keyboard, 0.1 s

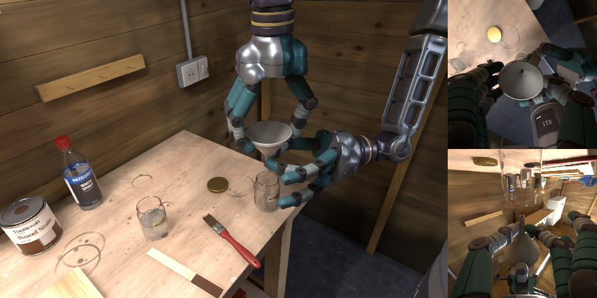R 99 438 579, -99 -6 -16, 16 0 -99, 12, tips 0 -23 231, 37 124 232, 0 18 234, -37 124 232. L 89 354 579, 0 100 0, 99 0 16, 106, tips 0 65 233, 37 -58 235, 0 -69 235, -37 -59 235. Camera 604, -4 56 82, 100 7 0

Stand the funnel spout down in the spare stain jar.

R> x12 thumb 0 -8 3 middle 0 10 4 L> x15 thumb 0 2 0 index 0 -1 0
